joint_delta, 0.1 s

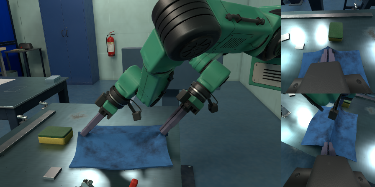R joints 81 -19 -100 85 -134 52 -123, 271 317 50, 30 62 -72, 90 -44 -1, 4. L joints 19 102 -59 122 22 -58 116, 418 515 51, 42 56 -71, 80 -60 0, 3. Torso joints 772. Camera -172 724 373, 77 -55 -32, -59 -80 -3

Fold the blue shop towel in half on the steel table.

R552523554532560536475496 L532541549542588475439497
